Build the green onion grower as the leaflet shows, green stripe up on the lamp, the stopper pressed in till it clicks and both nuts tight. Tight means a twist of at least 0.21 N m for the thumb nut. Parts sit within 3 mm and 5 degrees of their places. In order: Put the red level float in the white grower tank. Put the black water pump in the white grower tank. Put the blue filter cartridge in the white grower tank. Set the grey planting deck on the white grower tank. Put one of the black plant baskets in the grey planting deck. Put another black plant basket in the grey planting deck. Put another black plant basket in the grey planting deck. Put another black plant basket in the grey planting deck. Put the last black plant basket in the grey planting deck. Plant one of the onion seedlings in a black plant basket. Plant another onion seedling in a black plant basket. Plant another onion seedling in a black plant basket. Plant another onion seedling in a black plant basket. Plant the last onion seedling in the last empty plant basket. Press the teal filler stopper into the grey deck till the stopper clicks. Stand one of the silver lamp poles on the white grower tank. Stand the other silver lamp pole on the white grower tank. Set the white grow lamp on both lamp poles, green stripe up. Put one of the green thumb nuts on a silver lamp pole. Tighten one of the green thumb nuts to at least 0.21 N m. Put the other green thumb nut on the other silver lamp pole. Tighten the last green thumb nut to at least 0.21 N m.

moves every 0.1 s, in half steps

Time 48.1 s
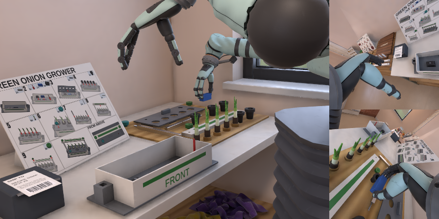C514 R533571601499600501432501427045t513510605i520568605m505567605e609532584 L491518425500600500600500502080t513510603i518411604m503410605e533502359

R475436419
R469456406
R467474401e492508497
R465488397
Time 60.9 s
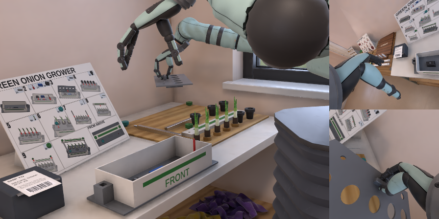C514 R496556614501600501401501514006t508530603i520547604m504550605e585526586 L490519425500600500600500502080t513510603i518411604m503410605e533502358

R502482429499462498500i498492497m500488494
R502490425499462498500
R500494421499464498500e495512493
R502494420499464498500t506523490i498490496
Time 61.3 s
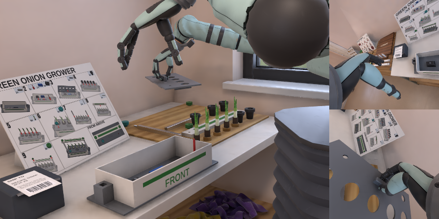C514 R495555598502600502401502486006t509530603i519548605m505550605e586527586 L490518425500600500600500502080t513510603i518411604m503410605e533502358

R504494420499462498500
R503496418499462498500
R500498417499462498500t506524489
R499498419497462499500
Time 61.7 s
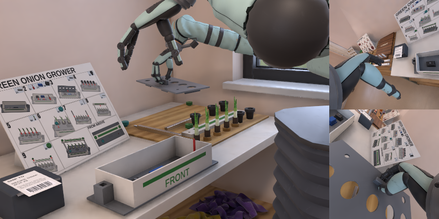C514 R495555580503600503409504459006t510530603i519548605m505550604e585529585 L491519425500600500600500502080t513510603i518411604m503410605e533502359

R501498423499462498500e476510491
R501496423499462498500e474510490
R501494419499462498500e472506491
R501492419499462498500e469504490
